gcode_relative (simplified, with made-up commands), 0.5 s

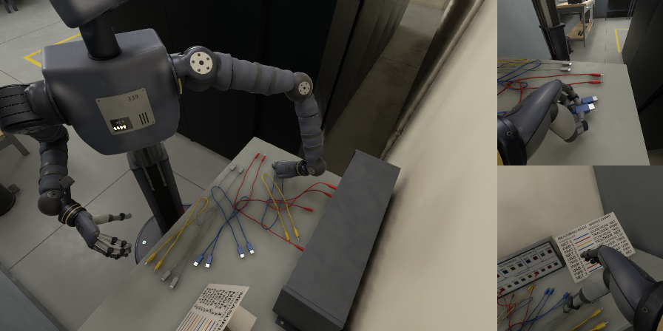R 315 -115 242, 22 86 -46, 97 -14 20, 96, tips 15 -12 123, 21 106 124, 4 106 125, -13 107 122, -28 104 102. L 168 530 28, -45 25 -86, 48 87 0, 4, tips 18 -33 107, 19 -60 109, 6 -44 65, -10 -41 58, -21 -40 52. Base. Camera 777 26 979, -56 30 -77, 44 90 3

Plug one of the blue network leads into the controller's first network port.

T2 G91 G1 X12.6 Y8.0 Z77.5 A-0.1 B1.1 C-25.9 S0.0
T2 M100 (thumb) 0.2 -1.0 -1.2
T2 M100 (middle) 0.0 -1.0 -1.5
T2 M100 (ring) 0.2 -3.3 -2.7
T2 M100 (little) -0.7 -1.7 -1.5
